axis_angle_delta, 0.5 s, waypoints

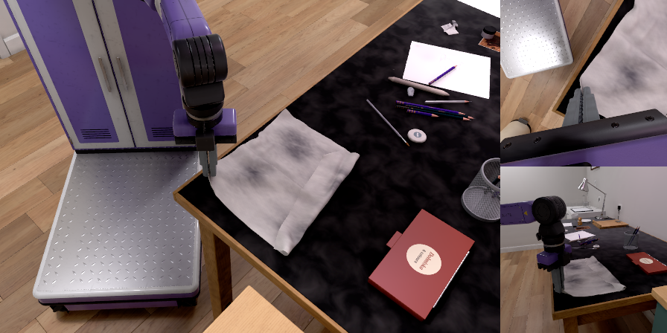R 378 332 783, 1 -1 -100, 0 100 -1, 3. Camera 920 382 1436, -64 4 -77, 5 100 1

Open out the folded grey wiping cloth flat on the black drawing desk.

position: 0.1 -0.9 -0.8; rotation: -0.21 0.23 -0.95 0.2; gripper: 2.2
